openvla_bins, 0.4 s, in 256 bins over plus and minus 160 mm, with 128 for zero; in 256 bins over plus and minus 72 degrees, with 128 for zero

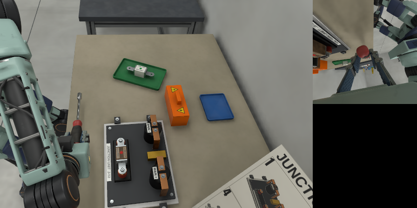R -223 94 660, -19 -21 96, -98 7 -18, 33. Camera 674, 9 -63 -77

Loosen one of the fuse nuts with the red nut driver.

131 126 123 125 129 128 1
